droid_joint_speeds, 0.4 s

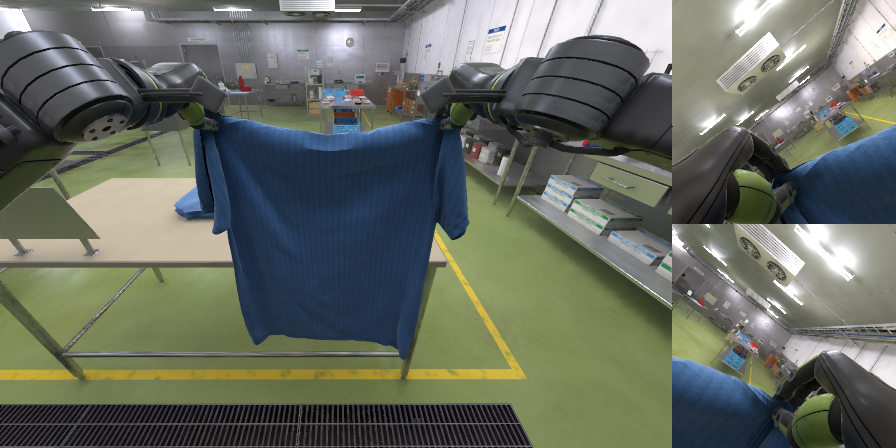R joints 123 49 -87 111 -134 71 -111, 563 -182 1274, 71 0 -70, 70 0 71, 0, tips 16 46 121, 23 59 126, 4 58 125, -13 52 122, -28 54 110. L joints 102 49 -60 112 41 -79 55, 562 205 1274, 71 0 -71, -71 0 -71, 0, tips 17 -46 121, 19 -62 126, 5 -57 125, -12 -53 122, -28 -56 109. Torso joints 362. Base. Head 0 31. Camera 112 0 1354, 85 0 -52, 0 -100 0

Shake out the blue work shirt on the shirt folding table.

[0.00, 0.00, 0.00, 0.00, 0.00, 0.00, 0.00, 1.00, 0.000, 0.000, 0.000, 0.000, 0.000, 0.000, 0.000, 0.000, 0.000, 0.000, 0.000, 0.000, 0.000, 0.000, 0.000, 0.00, 0.00, 0.00, 0.00, 0.00, 0.00, 0.00, 1.00, 0.000, 0.000, 0.000, 0.000, 0.000, 0.000, 0.000, 0.000, 0.000, 0.000, 0.000, 0.000, 0.000, 0.000, 0.000, 0.000, 0.000, 0.000, 0.000, 0.00, 0.00]
